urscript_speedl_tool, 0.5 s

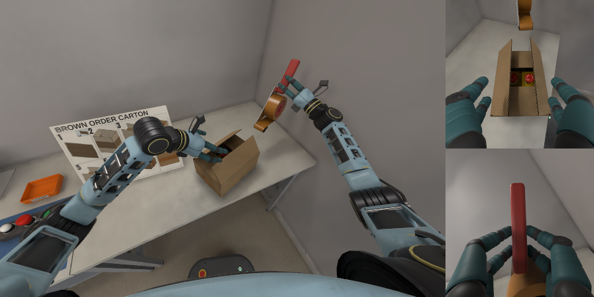R 262 300 605, -54 -22 81, 61 56 56, 15, tips 18 -16 129, 19 15 130, -19 15 131, -19 -15 131. L -43 396 341, 52 71 47, 67 0 -74, 98, tips 18 57 131, 19 -57 131, -19 -57 131, -19 57 131. Base. Head -6 50. Camera 1484, 0 77 64, 100 0 0

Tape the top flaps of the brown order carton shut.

speedl(in_tool([-0.065, 0.072, -0.022, -0.07, 0.02, 0.17]), a=5) # right
rq_move(255) # right
set_thumb([0.000, 0.000, 0.000]) # right
set_index([0.000, 0.000, 0.000]) # right
set_middle([0.000, 0.000, 0.000]) # right
set_ring([0.000, 0.000, 0.000]) # right
speedl(in_tool([0.005, 0.009, 0.026, 0.00, 0.00, 0.00]), a=5) # left
rq_move(30) # left
set_thumb([0.000, 0.000, 0.000]) # left
set_index([0.000, 0.000, 0.000]) # left
set_middle([0.000, 0.000, 0.000]) # left
set_ring([0.000, 0.000, 0.000]) # left
set_base([0.000, 0.000, 0.000])
set_head([0.00, 0.00])
